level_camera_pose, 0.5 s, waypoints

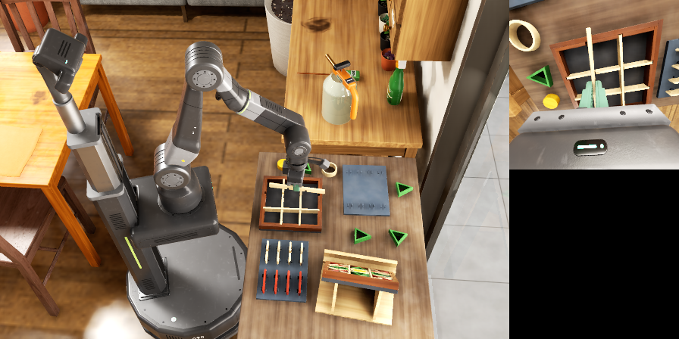R 56 1450 1029, 0 100 0, -19 0 -98, 5. Base. Camera 2343, -5 79 61, 100 6 0
R514862507500600500481500402005 B500500500

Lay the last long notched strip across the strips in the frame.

R510866507500600500491500400000
